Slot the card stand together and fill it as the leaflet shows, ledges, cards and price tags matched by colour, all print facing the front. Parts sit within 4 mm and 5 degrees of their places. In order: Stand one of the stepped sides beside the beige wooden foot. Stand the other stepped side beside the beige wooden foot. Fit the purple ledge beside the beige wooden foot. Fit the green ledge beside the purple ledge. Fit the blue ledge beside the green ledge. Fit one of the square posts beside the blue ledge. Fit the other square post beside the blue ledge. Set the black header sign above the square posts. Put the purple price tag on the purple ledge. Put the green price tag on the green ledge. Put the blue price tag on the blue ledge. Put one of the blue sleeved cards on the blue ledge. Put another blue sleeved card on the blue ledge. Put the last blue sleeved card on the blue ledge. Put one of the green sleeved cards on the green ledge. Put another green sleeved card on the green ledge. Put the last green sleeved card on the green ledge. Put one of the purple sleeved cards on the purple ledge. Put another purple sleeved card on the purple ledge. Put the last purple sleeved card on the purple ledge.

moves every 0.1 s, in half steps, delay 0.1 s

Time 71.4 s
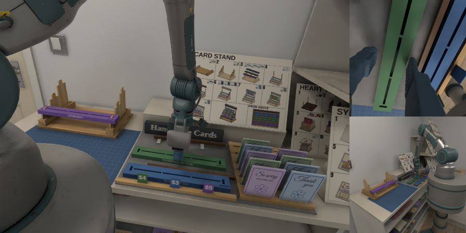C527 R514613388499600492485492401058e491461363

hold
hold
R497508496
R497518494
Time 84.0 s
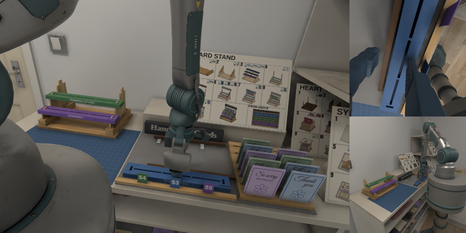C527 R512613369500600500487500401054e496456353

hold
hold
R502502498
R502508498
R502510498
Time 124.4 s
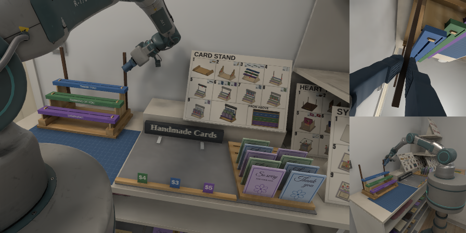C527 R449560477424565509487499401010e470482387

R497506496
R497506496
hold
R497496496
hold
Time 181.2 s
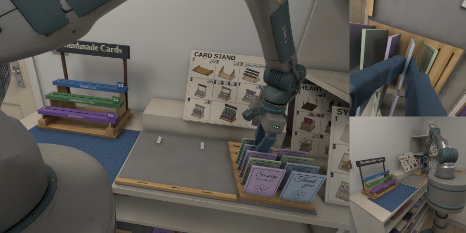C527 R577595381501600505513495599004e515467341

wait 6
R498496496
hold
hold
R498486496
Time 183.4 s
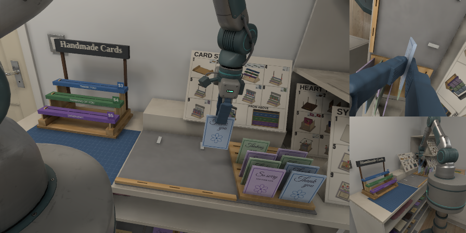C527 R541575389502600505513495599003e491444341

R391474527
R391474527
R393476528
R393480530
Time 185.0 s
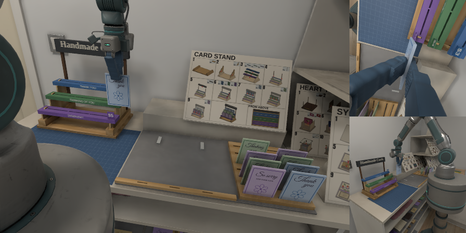C527 R452558427502600502513498599003e446433350

R409480561
R410480563
R410478565
R410480565
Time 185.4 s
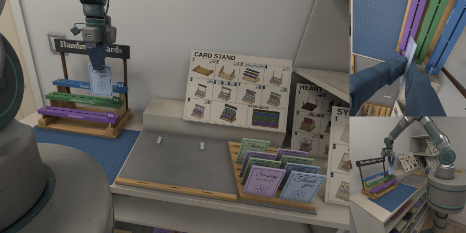C527 R433554441501600501513499599003e437438358

R410482565
R412484562
R413484560500500502500
R416482562
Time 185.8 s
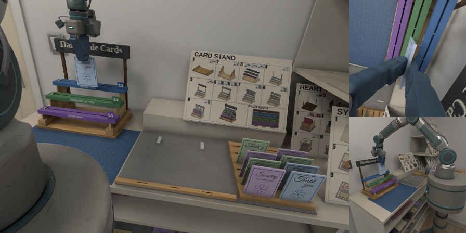C527 R413550455501600501513499599003e429446367

R418484564
R421488559
R429494554
R441506540
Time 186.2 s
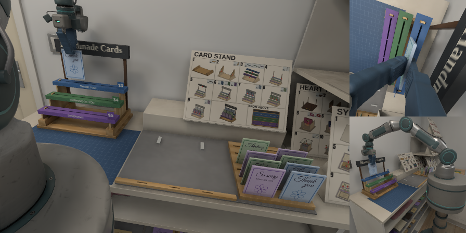C527 R395548469501600500513500599003e420460377

R457518526
R480520513
R496516503
R502506498
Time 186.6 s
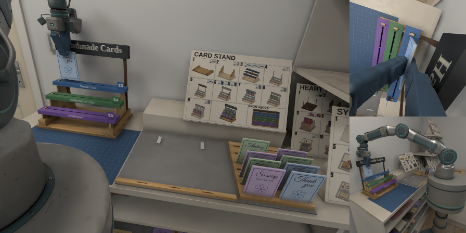C527 R387552475501600501513499599003e414472383

hold
hold
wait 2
R504498497
hold
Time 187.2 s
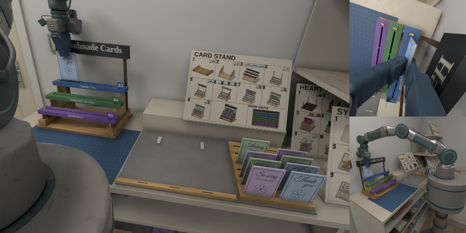C527 R387552475500600501513499599003e414472384

R504498497
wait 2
R501498496
R501502496
R503506496
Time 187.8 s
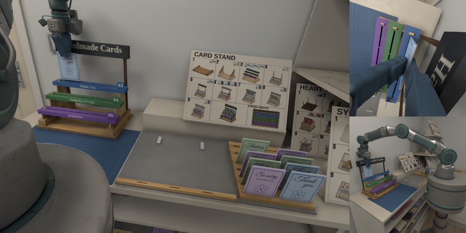C527 R388553475500600501513499599003e414472384

R503508496
R503506496
R501504496
R501504496
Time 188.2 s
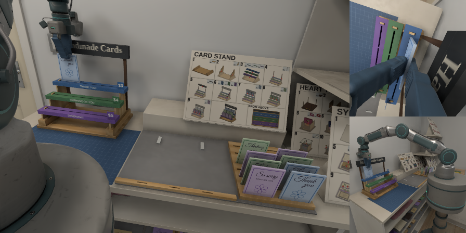C527 R388554475500600501513499599003e414472384

R500504498
R500504498
R499506496
R501506496
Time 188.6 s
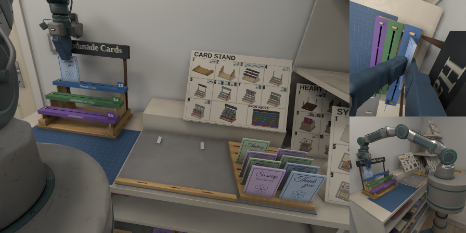C527 R388556475500600501513499599003e414473384

R502504498
R502504498
R502504498
R501498496
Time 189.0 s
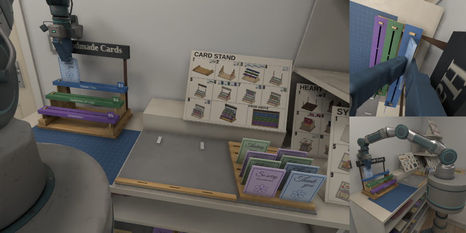C527 R388558475500600501513499599003e414473384

hold
hold
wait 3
R502498498500500500507
R502496498
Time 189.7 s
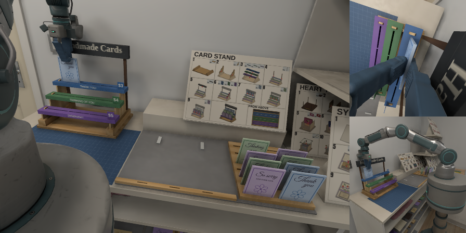C527 R388558475500600501513499599003e414473384

R502496498500500500514
R502496498500500500507
hold
R502498502
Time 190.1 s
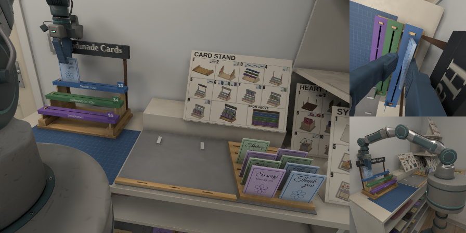C527 R388558475500600501513499599017e414474384

R503496504
R502486502
R502472498
R502454498
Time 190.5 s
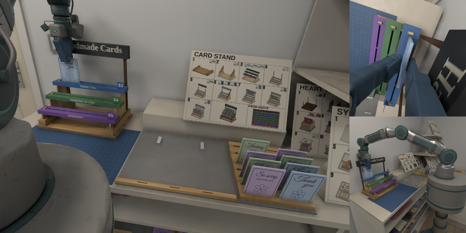C527 R388557476500600501513499599013e414475385

R503442496500500500503
R517446488500500500503
R535462475500500500503
R559480462500500500495
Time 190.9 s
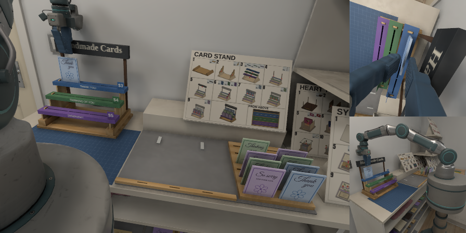C527 R389546475500600501513499599016e415471383

R578496451
R590508446
R593514443
R593514441
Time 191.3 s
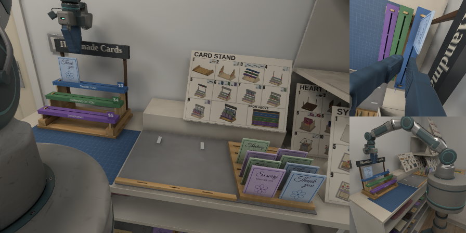C527 R405545466500600501513499599011e424456375

R591514441
R591512441502500498500
R593510441
R595510441
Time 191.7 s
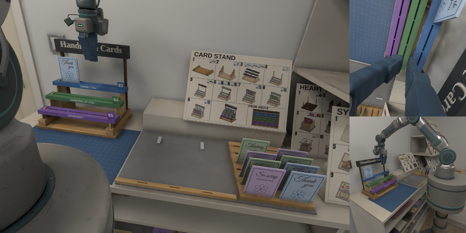C527 R425549454500600502513498599011e433445366

R595514441
R595514441
R595514441
R595512443500500500500
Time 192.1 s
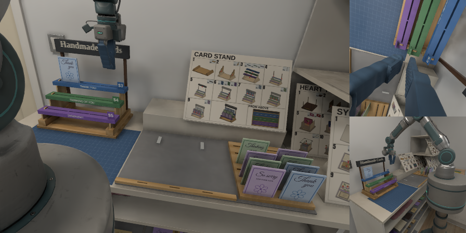C527 R446552441500600502513498599011e443438358

R593512443
R591512443
R591512441502500498500
R591512440
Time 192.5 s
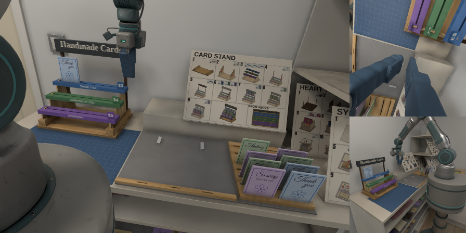C527 R465555431500600503513498599011e452435352

R591510440
R591510444
R591514444500500498500
R592514446
